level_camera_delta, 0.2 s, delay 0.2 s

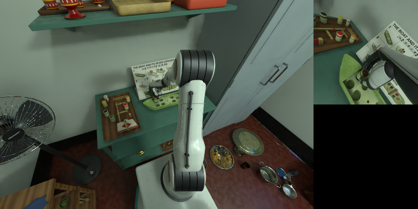R -11 704 689, 0 100 0, -73 0 68, 26, tips 22 42 176, 34 88 178, 9 90 178, -14 61 79, -31 59 72. Base. Camera 788, 0 76 65, 100 0 0

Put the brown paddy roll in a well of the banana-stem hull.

R501506501500500500485t501510498i499495499m500495498r500500500l501500501 B500500500
